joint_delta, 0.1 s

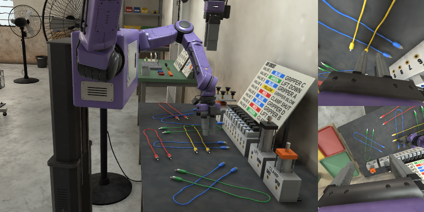R joints 170 32 42 105 4 -109 78, 391 -163 459, 0 0 -100, 0 100 0, 94. L joints 110 37 46 115 -77 -47 20, 448 100 70, 11 -24 -97, 90 43 -1, 24. Torso joints 831. Base. Camera 305 -1079 541, -6 95 -30, 100 8 5

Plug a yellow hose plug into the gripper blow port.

L462462529462529501394499 B500500500
